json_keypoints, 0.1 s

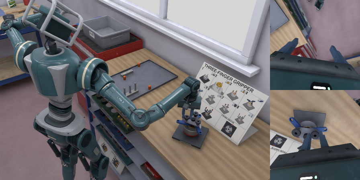R 206 -666 137, 0 0 -100, -28 96 0, 27. L 330 248 297, 0 0 -100, -42 91 0, 110. Base. Camera -762 -862 1023, 71 37 -60, 45 -89 -1
{"right": {"points": [206.1, -665.4, 257.4, 212.9, -688.1, 137.4, 199.6, -643.2, 137.3]}, "left": {"points": [329.6, 248.1, 417.2, 302.7, 307.1, 297.1, 357.6, 189.2, 297.3]}, "base": [0.0, 0.0, 0.000]}

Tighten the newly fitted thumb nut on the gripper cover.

{"right": {"points": [206.2, -665.4, 257.4, 211.5, -683.5, 137.4, 201.0, -647.7, 137.3]}, "left": {"points": [329.9, 248.6, 417.0, 303.0, 307.5, 296.9, 357.8, 189.6, 297.1]}, "base": [0.1, 0.2, 0.000]}
